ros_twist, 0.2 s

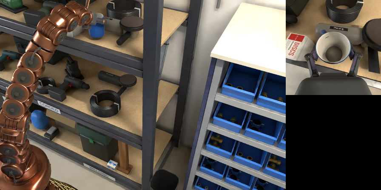R 620 -121 1333, 80 22 -56, 26 -97 0, 77. Camera -326 -869 1919, 66 34 -67, 47 -88 1

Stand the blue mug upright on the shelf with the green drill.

twist: {linear: {x: -0.002, y: 0.004, z: -0.056}, angular: {x: 0.00, y: 0.00, z: 0.00}}
gripper: {position: 0.068}
